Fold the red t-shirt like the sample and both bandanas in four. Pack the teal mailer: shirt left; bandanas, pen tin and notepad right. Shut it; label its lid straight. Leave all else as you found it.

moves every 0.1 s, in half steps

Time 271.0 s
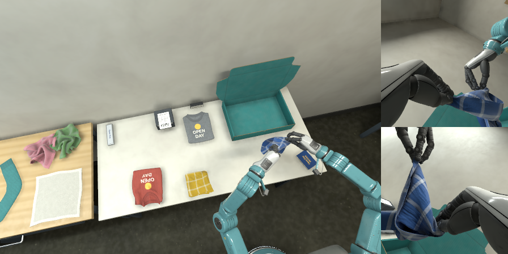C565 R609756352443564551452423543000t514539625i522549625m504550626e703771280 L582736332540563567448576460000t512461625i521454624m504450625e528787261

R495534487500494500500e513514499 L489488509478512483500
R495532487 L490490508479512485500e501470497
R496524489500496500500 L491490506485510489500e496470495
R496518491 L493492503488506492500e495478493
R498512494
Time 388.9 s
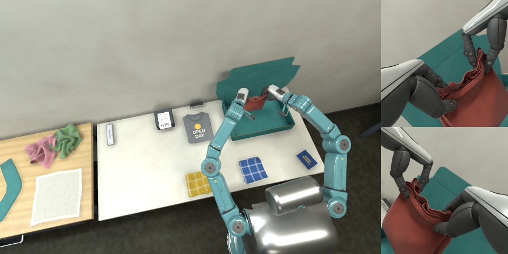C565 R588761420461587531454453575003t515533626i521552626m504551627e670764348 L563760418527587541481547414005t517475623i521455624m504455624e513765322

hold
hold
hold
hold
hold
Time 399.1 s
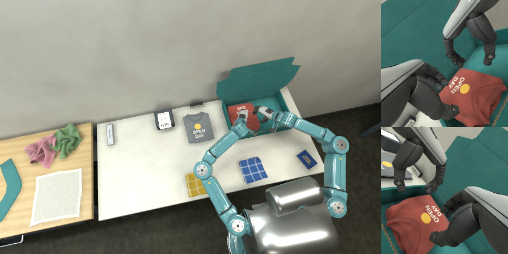C565 R588798405483598514446479581047t515516624i521577625m504578625e675775349 L565798400511598519482521404047t515484624i521423625m504423625e504780320

R499496496 B465502501
B454502502
B447503502
B442503502
B438503502
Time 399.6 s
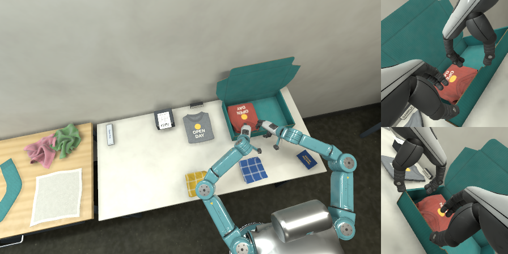C565 R590798378483598514445479581047t515516624i521577625m504578625e677775323 L567798373511598519482521404047t515484624i521423625m504423625e506780293

B437503502
B440504502
B445503503
B451503502
B459502502
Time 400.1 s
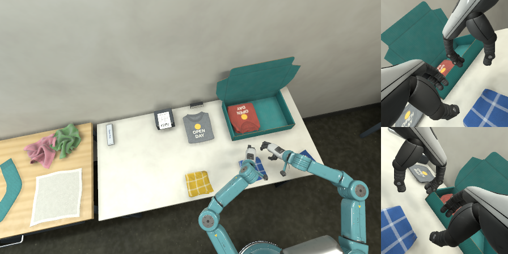C565 R593798346483598514444479580047t515516624i521577625m504578625e680775292 L569798341511597520483521404047t515484624i521423625m504423625e510780260

B470502501
B481501501
hold
hold
hold
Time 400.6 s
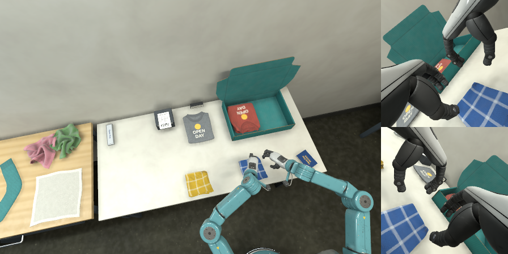C565 R594798337483598514444479580047t515516624i521577625m504578625e681775283 L570798332510598520484521404047t515484624i521423625m504423625e511780251

hold
hold
hold
hold
R508500493505500502500t500495500i500506500m500505500 L501504502498504501500t500497500i500501500
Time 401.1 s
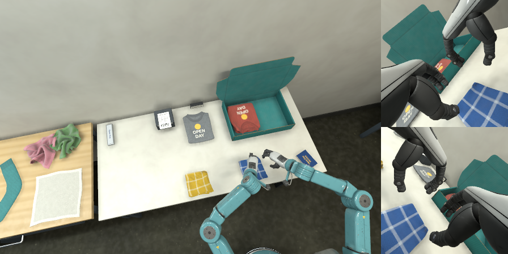C565 R593798337482597514444478580047t515516624i521577625m504578625e681775283 L570798332510598519483521404047t515484624i521423625m504423625e511780251

R517500484511500506500t500491500i500509500m500509500 L503508501496506501500t500493500i500504500m500501500
R527504476519500510500 L505514502497510503500t500498500i500501500m501500500
R530508466525500514500t500495500 L506520504495514504500t500501500m500501500
R531510459526498516500 L505524507493516505500
R532512457528498515500 L507524508493518505500
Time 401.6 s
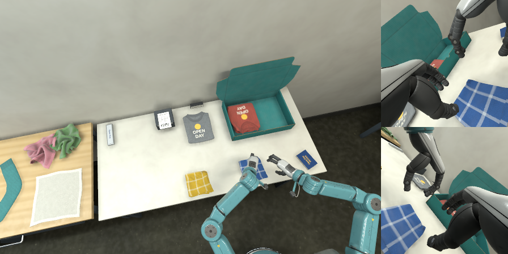C565 R601799329472590533447457573064t515507624i521586625m504587625e695780280 L571803333509599514471516405044t515482624i521424625m504423625e512781252

R528514456528498515500 L507524508493518505500
R523516454528498515500 L509526507493518505500
R517520452526498517500e541542479 L509528507493516505500
R511522448526498517500 L511528506493516505500
R510528444526498517500 L512528508493518505500
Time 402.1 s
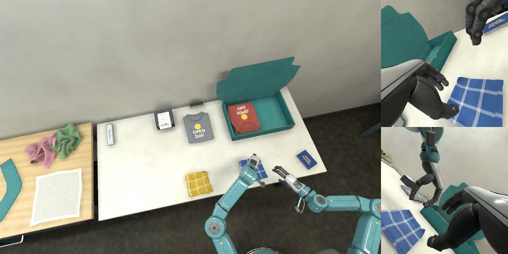C565 R605803317459573554455432558064t515507624i521586625m504587625e709792274 L574810334506600506456508411044t515483624i521424625m504424625e517784255

R509532442525498520500 L514530507496518506500
R510538444526498522500 L516532508496518506500
R509542447525498520500 L515532509494516507500
R507546454525498520500e514570471 L512530508494516507500
R506548461525498518500 L510530504496514506500
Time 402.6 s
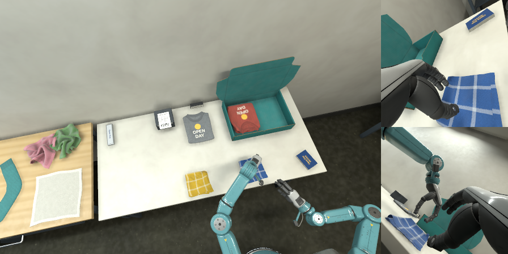C565 R607813303446550567469414540064t515507624i521586625m504587625e714811267 L577818336501600501442501419044t515483624i521424625m504424625e524787258

R503552469521498515500 L508530503497510503500
R498556475516498513500 L506530504498506501500
R494560481515500511500 L503528503500504500500
R493560483515500509500 L503526503
R493552488512500508500e488536487 L503522501500502500500
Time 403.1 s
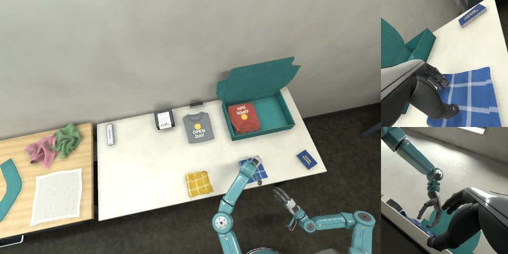C565 R606828297441534573478406526064t515507624i521586625m504587625e713827260 L579826337500600500438500421044t515483624i521424625m504424625e526791259

R495540493507500506500 L503516501500502500500
R497520497503500503500
R500506500
hold
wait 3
R499498503
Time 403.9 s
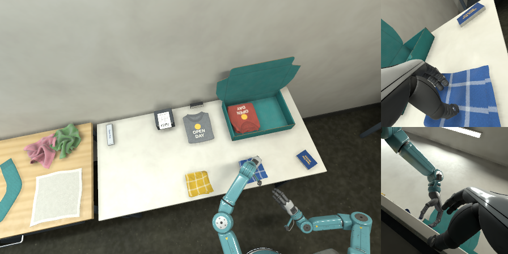C565 R606832297440531574480405524064t515507624i521586625m504587625e712830259 L579827337500600500438500422044t515483624i521424625m504424625e526792259

hold
hold
hold
L500504500
L500506500
L500508500
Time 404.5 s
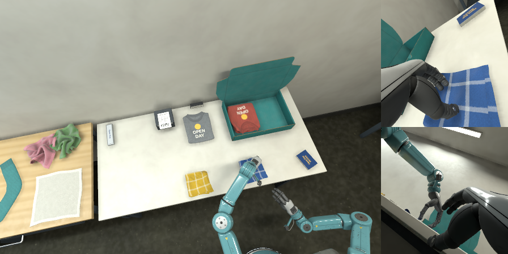C565 R605831297440531574480405524064t515507624i521586625m504587625e712830259 L579828337500600500438500422044t515483624i521424625m504424625e526793259

L500508500
L500508500
L500508500
hold
hold
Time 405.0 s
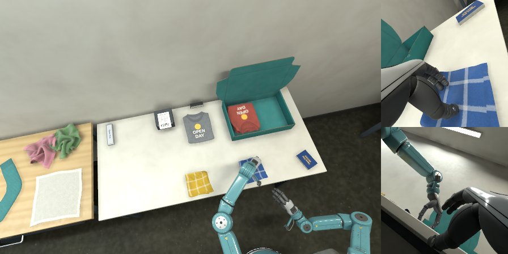C565 R605831297440531574480405524064t515507624i521586625m504587625e712830259 L579829337500600500438500422044t515483624i521424625m504424625e526794259

L500500500
hold
hold
L500504500
L500506500
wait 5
L500502500
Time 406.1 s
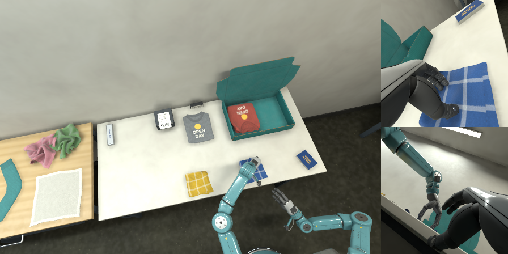C565 R605831297440531574480405524064t515507624i521586625m504587625e712830259 L579830337500600500438500422044t515483624i521424625m504424625e526794259

hold
hold
hold
L499500498
L501500493
L502502488
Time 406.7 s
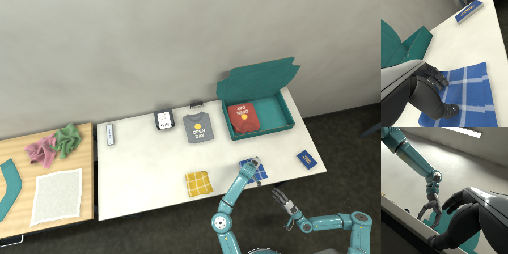C565 R605831297440531574480405524064t515507624i521586625m504587625e712830259 L579830336500600500438500422044t515483624i521424625m504424625e525794259

L502502484
L503502480
L505502476
L507502474
L505502474
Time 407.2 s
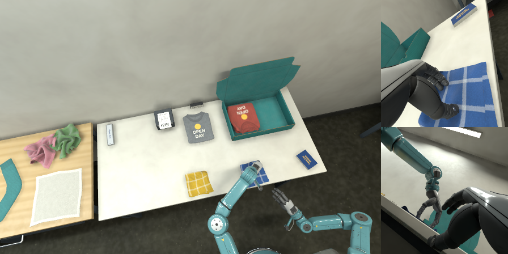C565 R605831297440531574480405524064t515507624i521586625m504587625e712830259 L580831330500600500438500422044t515483624i521424625m504424625e521795257

L505502474
L504502473
L506502472
L505502474
L505502476
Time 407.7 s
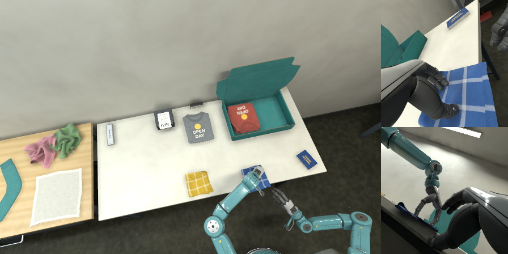C565 R605831297440531574480405524064t515507624i521586625m504587625e712830259 L582831323500600500438500422044t515483624i521424625m504424625e516796255

L504502477m500500501
L503502481
L503502486i500500501m501500501
L503502492
hold
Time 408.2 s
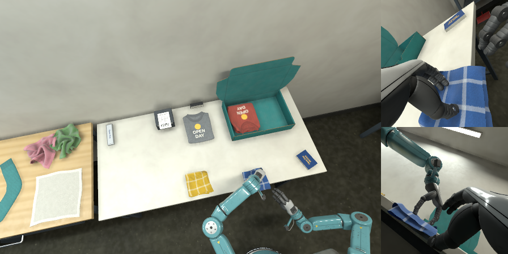C565 R605831297440531574480405524064t515507624i521586625m504587625e712830259 L582830319500600500438500422044t515483624i521424626m504423626e514796254

hold
L500504500
Li500500499
Lm500500499
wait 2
L500502500m499500500
R499502503
R493508509
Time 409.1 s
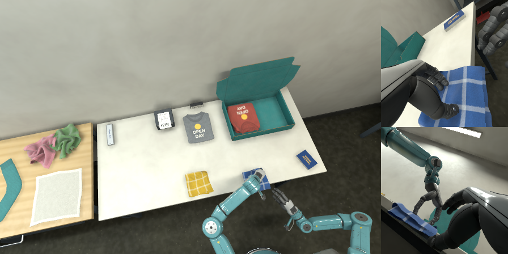C565 R605832297440531574480405524064t515507624i521586625m504587625e712830259 L582831319500600500438500422044t515483624i521423625m504424625e514796254

R486514514 Li500501500
R481516518
R481514518 Lm500501501
R482510520
R482508520
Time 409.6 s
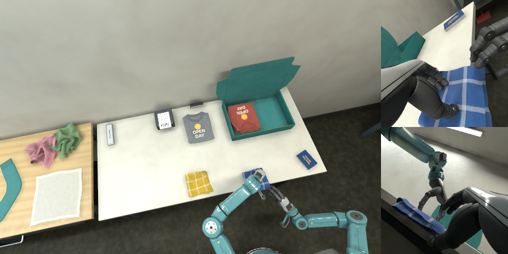C565 R601835302440531574480405524064t515507624i521586625m504587625e707833261 L582831319500600500438500422044t515483624i521424625m504424625e514796254

R481506523
R481504523
R484502524 Lm501500500
R485500528e484494515
R487498531e485492517
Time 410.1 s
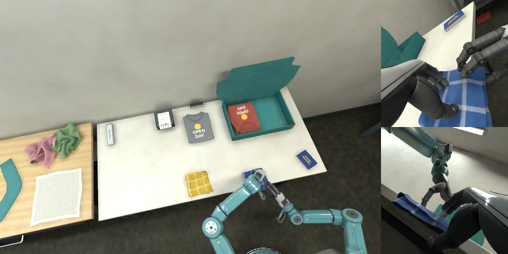C565 R596836308440531574480405524064t515507624i521586625m504587625e702833264 L582831319500600500438500422044t515483624i521424625m504424625e514796254

R488496529e486494514
R493494520 Li500499500m500499500
R496488510
R500484496
R503478486
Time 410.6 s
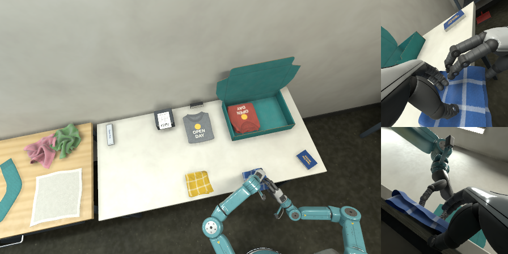C565 R595833312440531574480405524064t515507624i521586625m504587625e701832266 L582831319500600500438500422044t515483624i521424625m504424625e514797254

R503476486 Li500500501
R503472490
R501472497
R499474503
R499484503
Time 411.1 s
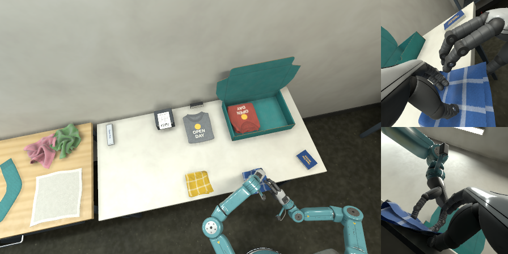C565 R595826310440531574480405524064t515507624i521586625m504587625e702830267 L582830319500600500438500422044t515483624i521424626m504423625e514797254

hold
Li500499500
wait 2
Li500499499
R500502500
hold
R500502500
hold
Lm499500500
Rt500502500i500499500m500499500
R500502500t500507500i500494500m500494500 Li500500501
